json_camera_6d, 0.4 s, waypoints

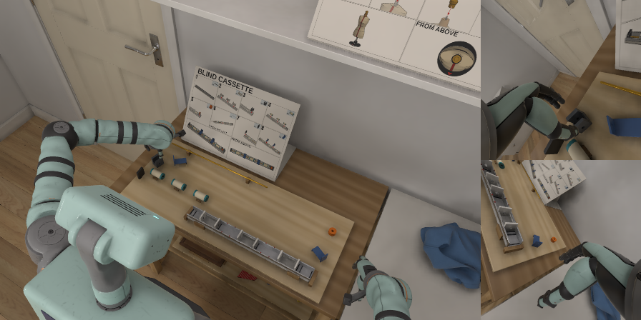R 314 324 1003, 0 63 78, 9 -78 62, 74, tips 13 -4 104, 17 81 107, 3 83 105. L -309 -30 1365, 0 63 78, 71 55 -44, 46, tips 13 -10 105, 18 -68 106, 4 -69 105. Base. Camera 1128, 0 -62 -78
{"right": {"position": [0.314, 0.324, 1.003], "rotation": [-0.996, -0.067, 0.059, 0.089, -0.776, 0.625], "gripper": 0.074, "thumb": [0.013, -0.004, 0.104], "index": [0.017, 0.081, 0.107], "middle": [0.003, 0.083, 0.105]}, "left": {"position": [-0.309, -0.030, 1.365], "rotation": [0.706, -0.551, 0.444, 0.708, 0.552, -0.441], "gripper": 0.046, "thumb": [0.013, -0.010, 0.105], "index": [0.018, -0.068, 0.106], "middle": [0.004, -0.069, 0.105]}, "base": [0.000, 0.000, 0.000]}

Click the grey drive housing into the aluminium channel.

{"right": {"position": [0.314, 0.324, 1.004], "rotation": [-0.996, -0.067, 0.059, 0.089, -0.775, 0.625], "gripper": 0.074, "thumb": [0.013, -0.005, 0.104], "index": [0.018, 0.084, 0.105], "middle": [0.003, 0.083, 0.105]}, "left": {"position": [-0.308, -0.012, 1.385], "rotation": [0.718, -0.546, 0.431, 0.696, 0.563, -0.447], "gripper": 0.046, "thumb": [0.013, -0.010, 0.105], "index": [0.018, -0.068, 0.106], "middle": [0.004, -0.069, 0.105]}, "base": [0.000, 0.000, 0.000]}
